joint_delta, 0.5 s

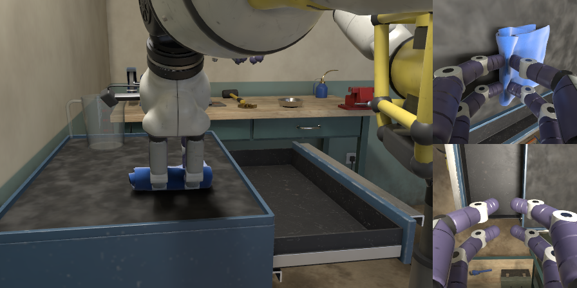R joints 142 40 -109 110 137 -87 46, 500 -200 1217, -4 14 -99, 95 32 1, 20, tips 29 -23 234, 29 23 235, -29 23 235, -29 -23 234. L joints 119 62 -109 122 -68 59 -16, 599 248 1009, 16 -48 -87, 27 -82 50, 3, tips 29 17 234, 29 -12 231, -29 -14 232, -29 15 233. Torso joints 566. Camera 404 945 1242, 16 -96 -24, -99 -16 0

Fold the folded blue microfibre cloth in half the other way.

R500499500499500499500500t500500500i500500500m500500500r500499501 L498508499501499507494497t501474487i500533483m500535481r500462480
